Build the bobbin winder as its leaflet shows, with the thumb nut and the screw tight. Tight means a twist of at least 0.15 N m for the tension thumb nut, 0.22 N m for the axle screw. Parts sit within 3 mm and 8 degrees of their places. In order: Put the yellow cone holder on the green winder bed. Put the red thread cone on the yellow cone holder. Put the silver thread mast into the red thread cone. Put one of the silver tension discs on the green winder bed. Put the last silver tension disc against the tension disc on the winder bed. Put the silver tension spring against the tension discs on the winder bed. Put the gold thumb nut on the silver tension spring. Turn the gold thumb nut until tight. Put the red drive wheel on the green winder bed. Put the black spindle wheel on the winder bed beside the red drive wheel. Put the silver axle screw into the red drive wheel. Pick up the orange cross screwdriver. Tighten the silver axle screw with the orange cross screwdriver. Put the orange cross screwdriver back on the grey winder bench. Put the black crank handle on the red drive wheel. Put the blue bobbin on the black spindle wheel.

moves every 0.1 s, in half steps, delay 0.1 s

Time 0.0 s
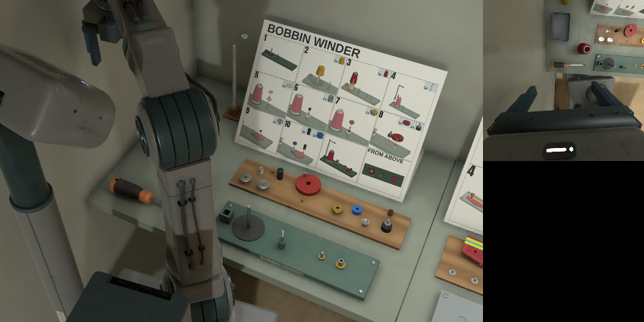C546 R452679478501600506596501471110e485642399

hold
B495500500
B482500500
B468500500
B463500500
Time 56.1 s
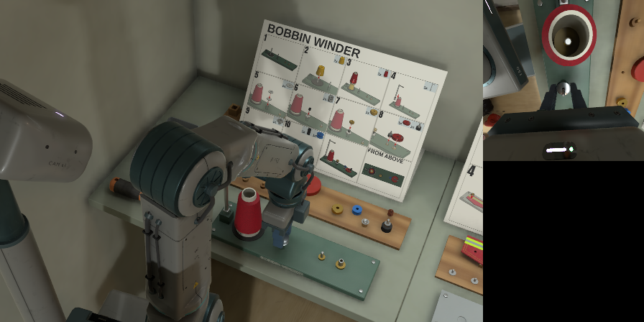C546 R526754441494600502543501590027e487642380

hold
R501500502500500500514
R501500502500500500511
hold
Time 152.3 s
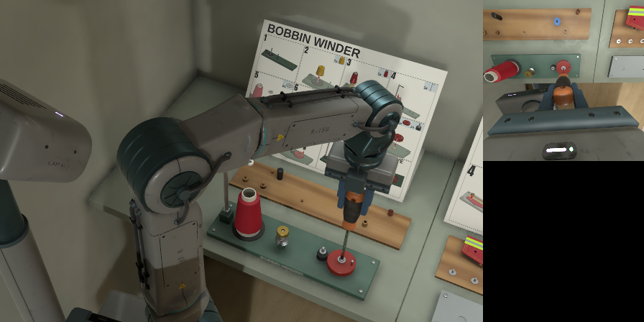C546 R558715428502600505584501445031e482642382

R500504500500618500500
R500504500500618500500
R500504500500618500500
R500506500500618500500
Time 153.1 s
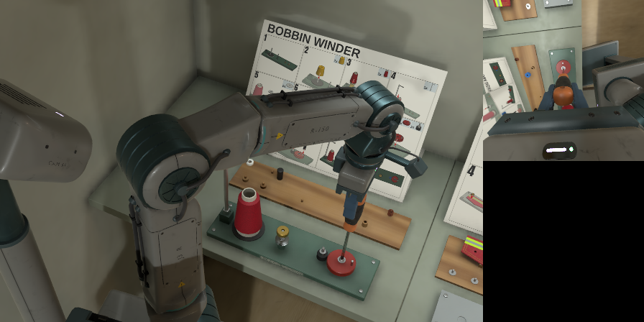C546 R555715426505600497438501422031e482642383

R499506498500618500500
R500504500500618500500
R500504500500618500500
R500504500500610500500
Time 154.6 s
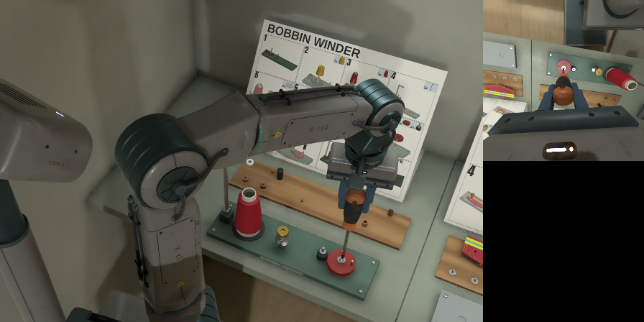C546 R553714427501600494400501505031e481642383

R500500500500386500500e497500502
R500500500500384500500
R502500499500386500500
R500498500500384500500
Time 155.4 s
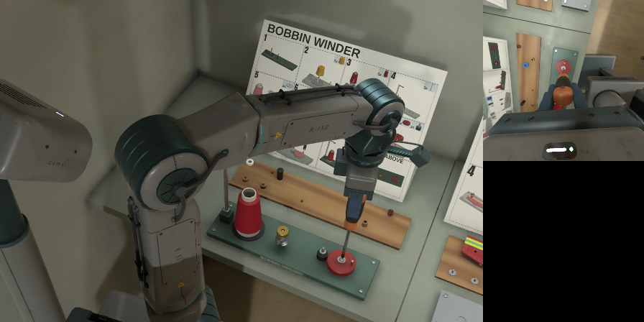C546 R557714426506600501501501400031e482642382

R500500500500384500500
R501498502500384500500
R501498502499384498500
R500500500499384498500
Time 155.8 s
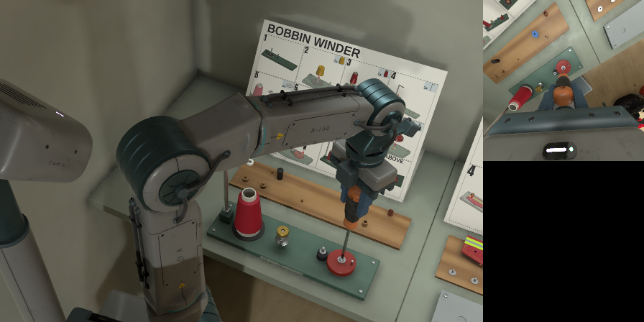C546 R558714428503600505574502432031e482642382

R500500500500384500500
R500500500500386500500
R498500501500386500500
R497500499500384500500
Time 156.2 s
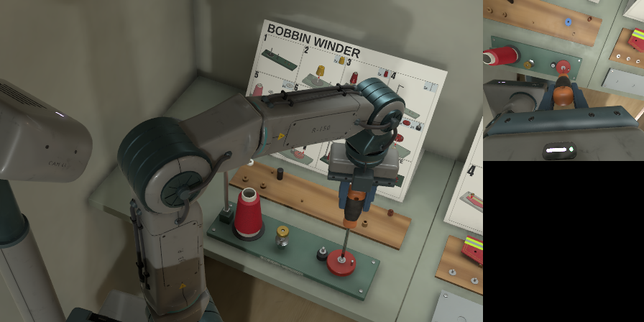C546 R558714430498600506600501507031e483642381

R500498500500384500500
R500498500500384500500
R500498500500388500500
R498500501500406500500
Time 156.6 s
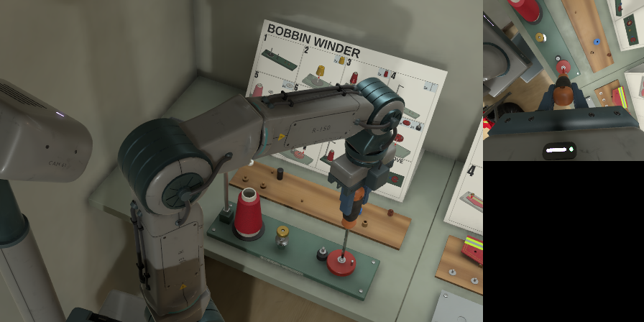C546 R556714431494600503563501578031e483642381

R500500500500430500500
R500500500500454500500e493500505
R500500500500472500500
hold
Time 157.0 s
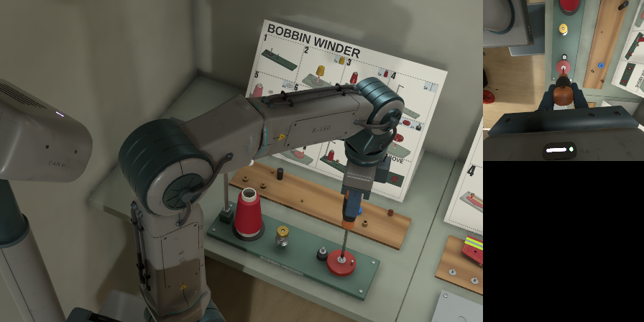C546 R555714431494600500522501598031e483642381

R500500500500496500500
hold
hold
R500502500500504500500
R500506500500510500500
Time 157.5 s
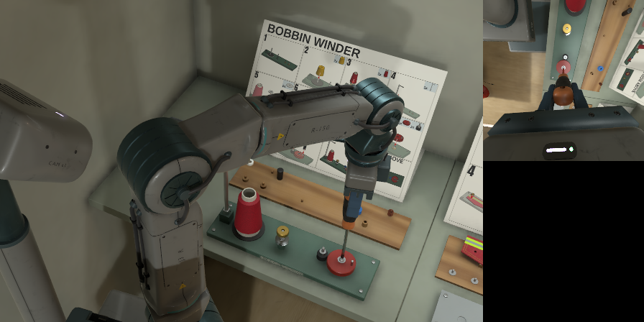C546 R555714431494600500519501598031e483642381

R500510500500524500500
R500508500500544500500
R500506500500574500500
R500504500500600500500
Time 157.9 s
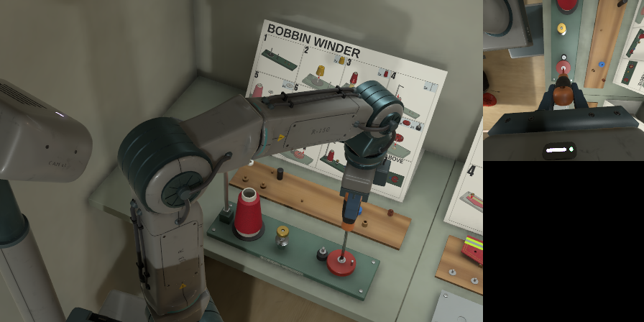C546 R555716431494600502541501591031e483642381

R500504500500614500500
R500504500500618500500
R502504499500618500500
R502504499500618500500
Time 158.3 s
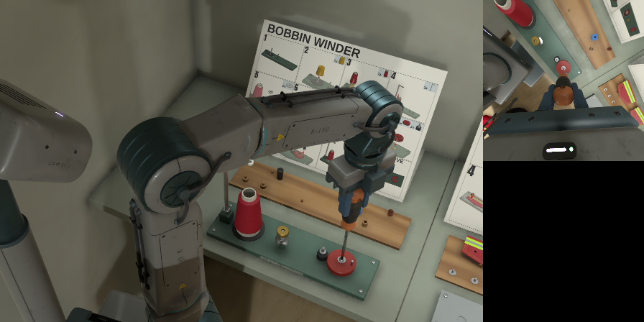C546 R557716430497600505594501535031e482642382

R502504499500618500500
R502504499500618500500
R502504499500618500500
R502504499500618500500
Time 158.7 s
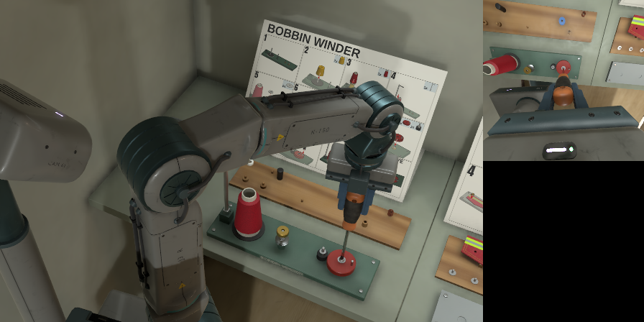C546 R558716428502600506589501454031e483642382

R500504500499618498500
R500504500499618498500
R500504500500618500500
R502504499500618500500
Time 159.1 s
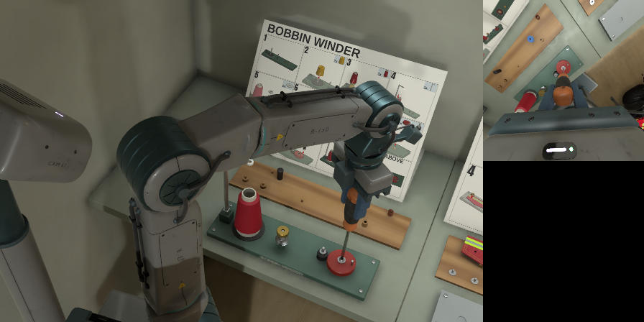C546 R557716426506600503526501404031e482642382

R500504500500618500500
R500504500500618500500
R500504500500618500500
R502504499500618500500e494500509
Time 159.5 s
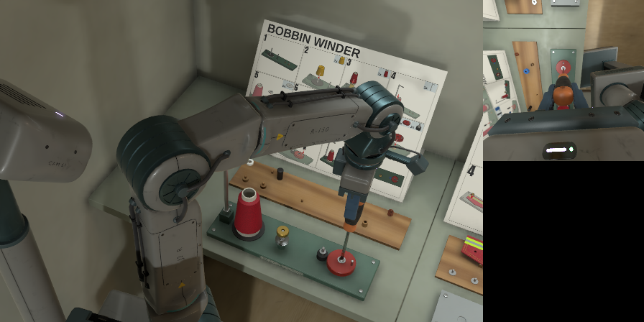C546 R555716425505600498446501416031e482642382

R500504500500618500500
R500504500499620498500
R498504501499618498500
R500502500500610500500
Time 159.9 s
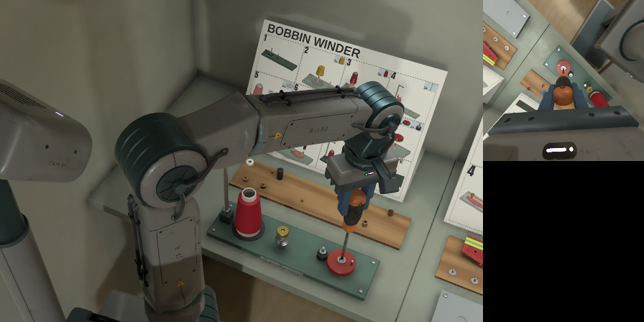C546 R553716427502600494401501483031e481642384

R500502500500572500500
R500502500500530500500
hold
hold
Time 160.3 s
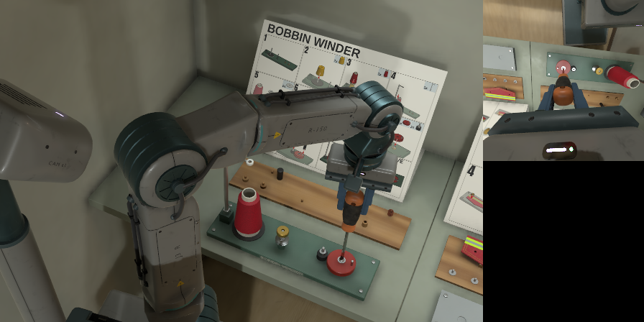C546 R553716428500600494403501525031e481642384

R500496500
R500490500500492500500
R500490500500454500500
R502496499500412500500
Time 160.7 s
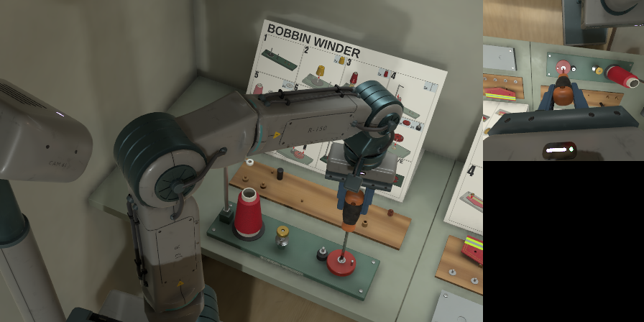C546 R553715427500600494402501521031e481642384

R502500499500390500500
R502500499500386500500
R500500500500386500500
R500500500500386500500
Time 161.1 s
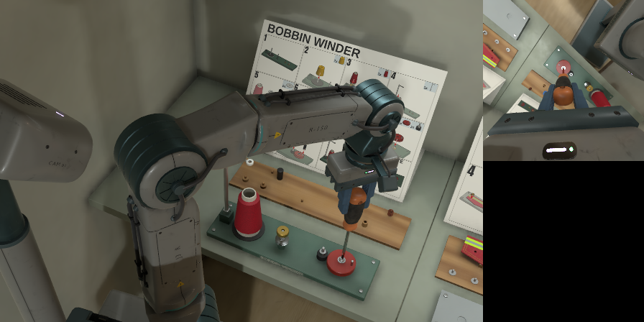C546 R554715426504600496415501447031e481642383

R500500500500384500500
R498500501500384500500
R501500502500384500500
R500498500500384500500
